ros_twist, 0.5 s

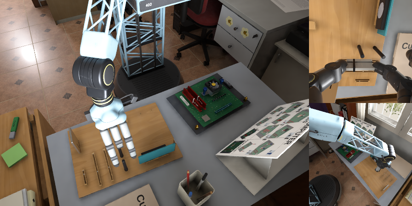R 761 -475 898, 13 -1 -99, 99 -3 13, 47, tips 0 -37 175, 30 95 176, 0 33 177, -30 99 175. Camera 1146 -508 1552, -55 27 -79, 45 89 -1

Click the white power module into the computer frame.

twist: {linear: {x: -0.042, y: 0.200, z: 0.003}, angular: {x: 0.00, y: 0.00, z: 0.06}}
gripper: {position: 0.032}
thumb: {thumb_x: 0.000, thumb_y: 0.000, thumb_z: 0.000}
index: {index_x: 0.000, index_y: 0.000, index_z: 0.000}
middle: {middle_x: 0.000, middle_y: 0.000, middle_z: 0.000}
ring: {ring_x: 0.000, ring_y: 0.000, ring_z: 0.000}
